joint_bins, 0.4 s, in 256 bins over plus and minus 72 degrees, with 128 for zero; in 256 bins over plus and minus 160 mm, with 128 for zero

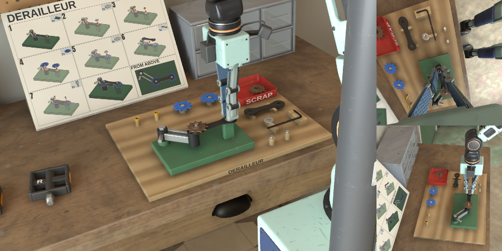R joints -5 17 0 118 0 45 95, 439 37 982, 0 0 -100, -100 0 0, 12. Torso joints 375. Base. Camera -425 452 1555, 79 -29 -53, -40 -91 -9

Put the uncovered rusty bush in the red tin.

129 127 128 124 128 133 127 14 128 128 128 128
